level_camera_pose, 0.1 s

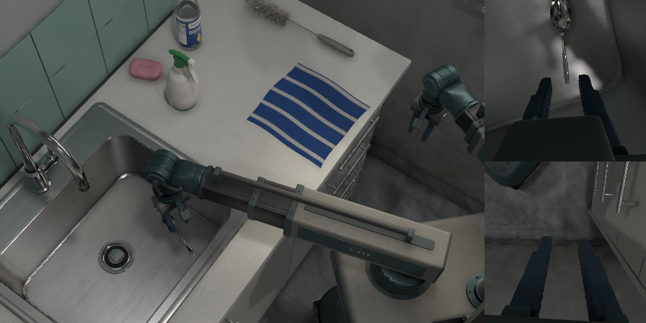R 475 1601 976, -1 100 1, -78 -1 63, 30. L -148 1599 713, 8 99 -10, 80 0 60, 30. Camera 2436, 1 87 48, 100 -1 0
R619900494499600501422499563030 L463900428508599490580500560030

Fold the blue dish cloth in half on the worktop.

R619893494499600501422499563030 L463893428507599490580500560030
